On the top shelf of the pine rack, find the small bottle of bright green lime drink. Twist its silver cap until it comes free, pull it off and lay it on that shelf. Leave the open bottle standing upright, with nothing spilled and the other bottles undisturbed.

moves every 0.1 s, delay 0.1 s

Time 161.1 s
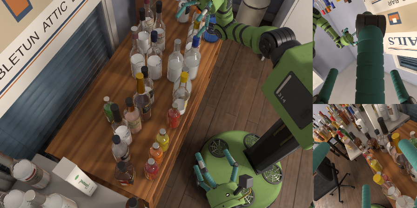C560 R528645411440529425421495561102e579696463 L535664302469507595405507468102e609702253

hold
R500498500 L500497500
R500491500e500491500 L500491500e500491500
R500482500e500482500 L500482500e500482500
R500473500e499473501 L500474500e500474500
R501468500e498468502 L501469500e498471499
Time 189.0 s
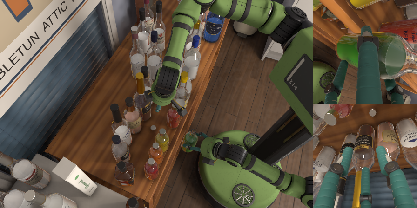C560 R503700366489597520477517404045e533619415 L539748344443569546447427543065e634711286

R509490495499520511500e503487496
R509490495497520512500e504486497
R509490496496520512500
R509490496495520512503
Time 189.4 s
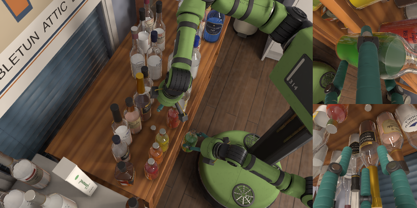C560 R506696364481596522452510413044e534615414 L539748344444569546447427543065e634711286

R510491495494519512500
R511494493493519512503
R515499491492518512500
R520505489491518512500
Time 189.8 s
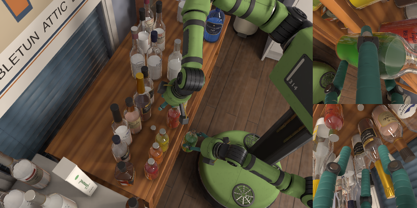C560 R510693362472594520432495427047e536612414 L539748344443569546447427543065e634711286

R524511487490518511500
R527516485489518511503
R529518484488517510500
R529518484487517510500
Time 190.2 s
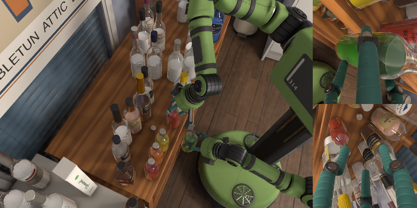C560 R519698357462591515419475447050e535612409 L539748344443569546447427543065e634711286

R529518484486516509500
R529517484486516509500
R529518484485516508500e495514477
R528517484484516507503
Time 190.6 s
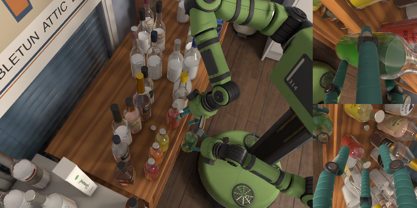C560 R529704351454588508415458469050e533617402 L539748344443569546447427543065e634711286

R526517485483515506500
R525515486484513505500
R520512490487510504500
R514508493491507503500
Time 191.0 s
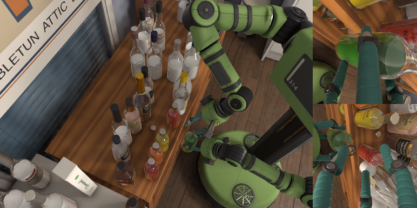C560 R537709347449586500414450489053e532622396 L539748344443569546447427543065e634711286

R508505496
hold
hold
hold
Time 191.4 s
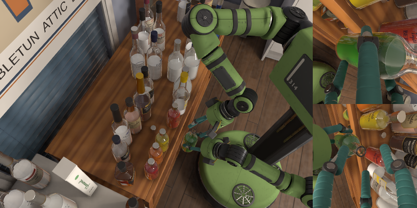C560 R540711346448585498415448496053e532626393 L539748344443569546447427543065e634711286

R498503500
R496507500500500500503
R493513500
R491518500500500500496
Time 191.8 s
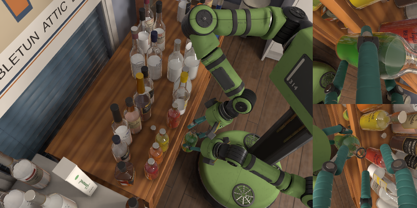C560 R539713346448585498415448496056e532627393 L539748344443569546447427543065e634711286

R490522501
R490522500
R492518500
R494513500
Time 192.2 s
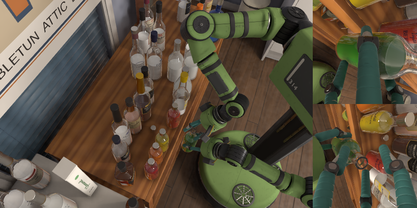C560 R535721346448585498415448496050e531633393 L539748344443569546447427543065e634711286

R497507500e500501498
Re500500499
hold
R500500500500500500460
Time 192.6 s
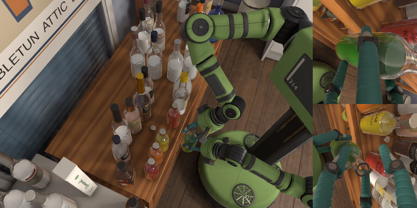C560 R534723346448585498415448496050e531633393 L539748344443569546447427543065e634711286

R500500500500500500460
R500500500500500500460
R501500500500500500471
hold
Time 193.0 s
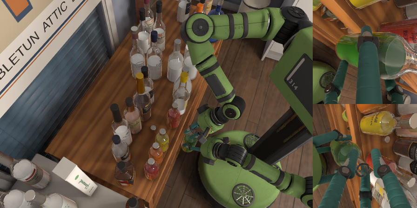C560 R534723345448585498415448496024e531633393 L539748344444569546447427543065e634711286

hold
hold
hold
hold
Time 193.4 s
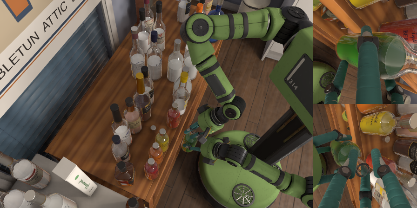C560 R534723346448585498415448496024e531633393 L539748344443569546447427543065e634711286

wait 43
L501499500500500500535
hold
hold
L501501499
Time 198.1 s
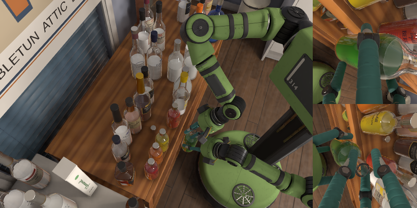C560 R534723346448585498415448496024e531634393 L539747344443568546447427543081e634711286

hold
L504498497
R500497500 L508494493
R498492499 L516488487
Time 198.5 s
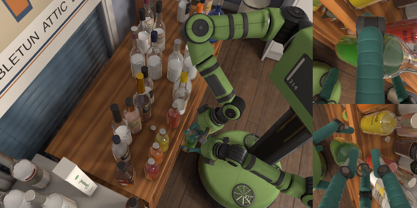C560 R534723346448585498415448496024e531634393 L539747343443568546447427543100e634711286

R496484498500498501500 L523482481
R493469497500496501500 L528479477
R490457496500494500500e503464518 L529477476
R487445494500492500500e507454521 L525481480
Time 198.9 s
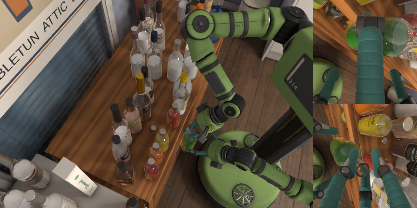C560 R532717345448585496415448494024e531627396 L547741337443569546447427543100e643709277

R485440494499491500500 L518486486
R484437494499491501500 L510492492
R483437494499491501500
R483437493500491501500
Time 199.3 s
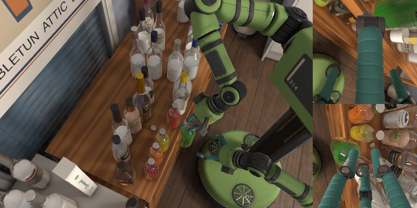C560 R528699343449586492416448486024e534615404 L553736332443568546447427543100e647707274

R483437493500491501500e516468527
R483437493500491501500e517471524
R482439495499490501500e517476524
R477446501499491501500
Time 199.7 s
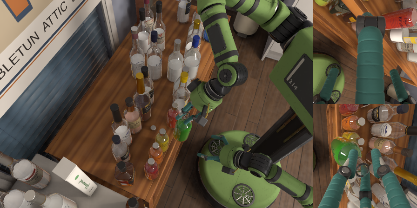C560 R521674340450586486418448476024e540601415 L553736332444569546447427543100e647707273

R471455509499491501500
R463468520500492501500
R456479529500492501500
R451487535500492500500
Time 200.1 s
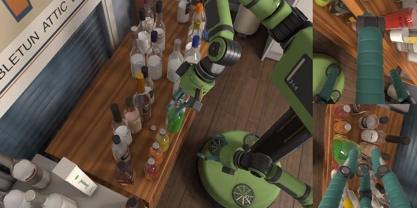C560 R512661343452585480421448468024e543600423 L553736332443568546447427543100e647707273

R449491538500492500500
R449491538500492500500
R449491538500492501500e504514521 L501500500
R450491537500492501500
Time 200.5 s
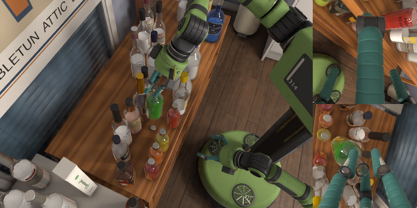C560 R494657355454586476424448461024e544607435 L553736332443569546447427543100e647707273

R450491538500492501500
R449490538500492501500
R449491538500492501500
R451494536500492501500
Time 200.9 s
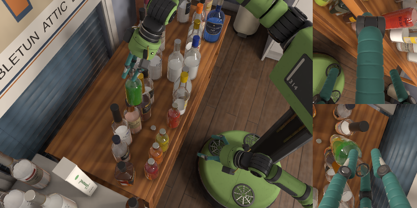C560 R476654368457586471428448454024e544612439 L553736332443569546447427543100e647707273

R454498533500493501500
R462510527501494501500
R470524520501496501500
R479541511
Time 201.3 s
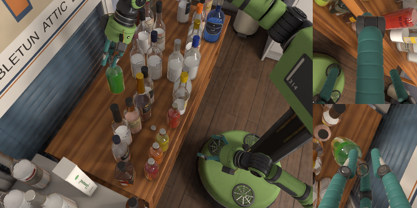C560 R459654380460585467433448448024e541616436 L553736332443569546447427543100e647707273

R485551506
R489557502e495521497
R491559502
R491559501
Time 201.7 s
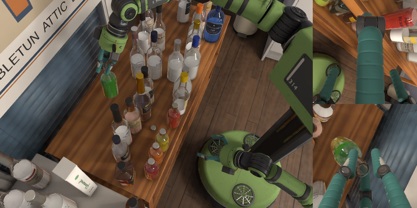C560 R452671383460585467434448446024e538624434 L553736332444569546447427543100e647707273

R491560501
R491559501
R491559501500500500500
R491559501
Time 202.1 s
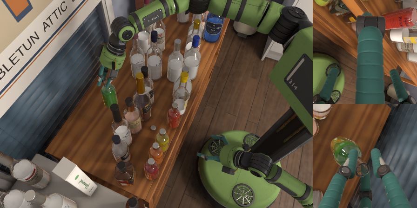C560 R449693383460585467434448446024e535633430 L553736332444569546447427543100e647707273

R491558501
R493553501
R494546501
R496535501
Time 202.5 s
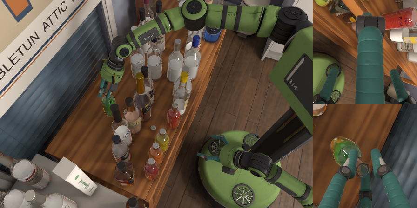C560 R445713383460585466434448446024e533646423 L553736332444569546447427543100e647707273

R499526501
R500516500
R501510500
hold
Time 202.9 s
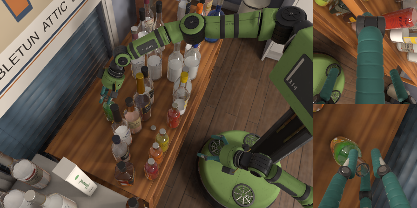C560 R444725384460585467434448446024e533654416 L553736332444569546447427543100e647707273

hold
hold
hold
hold
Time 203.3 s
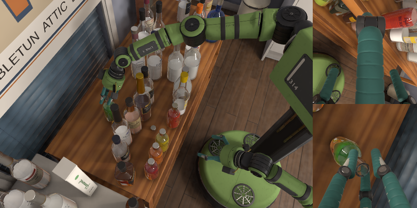C560 R444725383459585467434447446024e533655415 L554736332443568546447427543100e647707273

R501501501500500500520
hold
R500501500
hold
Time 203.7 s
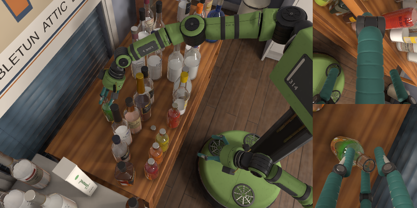C560 R445726384459585467434447446044e533655415 L554736332443569546447427543100e647707273

hold
R501497500
R502492502
R505482505
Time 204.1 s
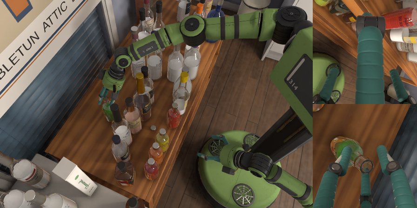C560 R445726383459585467434447446044e533655415 L553736332443569546447427543100e647707273

R508473508
R511462509
R513453510e507464535
R512447509e509462531
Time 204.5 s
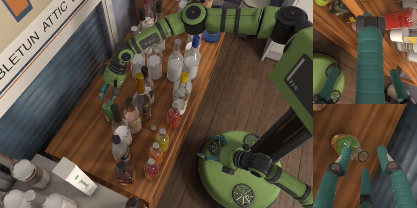C560 R447715386459585467434447446044e534645428 L553736332443569546447427543100e647707273

R511444508
R509452506
R506463505
R504478503
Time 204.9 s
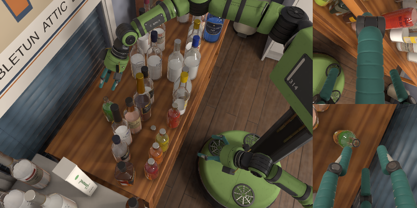C560 R451699389459585467434447446044e537636435 L554736332443569546447427543100e647707273

hold
hold
hold
hold
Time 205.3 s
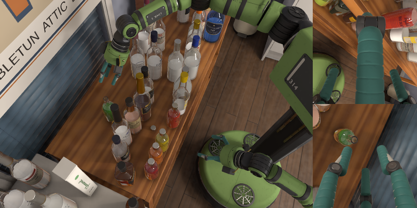C560 R452693389459585467434447446044e538633437 L553736332443569546447427543100e647707273

hold
hold
hold
hold
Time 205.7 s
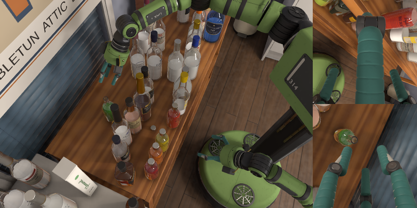C560 R452693389459585467434447446044e538633437 L554736332443569546447427543100e647707273

hold
hold
hold
hold
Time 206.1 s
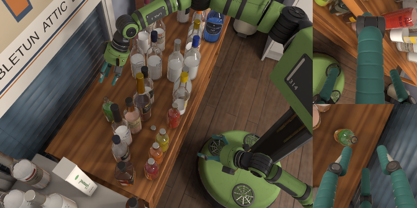C560 R452693389459585467434447446044e538633437 L553736332443569546447427543100e647707273

done
